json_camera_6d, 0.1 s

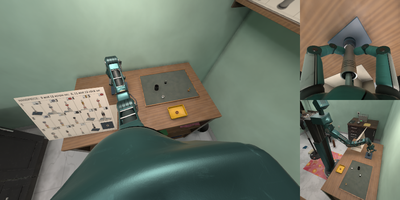R -251 -135 775, -1 51 86, 59 69 -41, 26, tips 0 -23 136, 16 10 136, -19 11 137. Base. Camera 1494, 0 -52 -86
{"arm": {"position": [-0.251, -0.135, 0.775], "rotation": [0.804, -0.509, 0.308, 0.595, 0.692, -0.409], "gripper": 0.026, "thumb": [0.000, -0.023, 0.136], "index": [0.016, 0.010, 0.136], "middle": [-0.019, 0.011, 0.137]}, "base": [0.000, 0.000, 0.000]}

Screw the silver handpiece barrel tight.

{"arm": {"position": [-0.252, -0.135, 0.775], "rotation": [0.801, -0.513, 0.310, 0.599, 0.688, -0.410], "gripper": 0.030, "thumb": [0.000, -0.024, 0.136], "index": [0.018, 0.010, 0.136], "middle": [-0.021, 0.012, 0.136]}, "base": [0.000, 0.000, 0.000]}
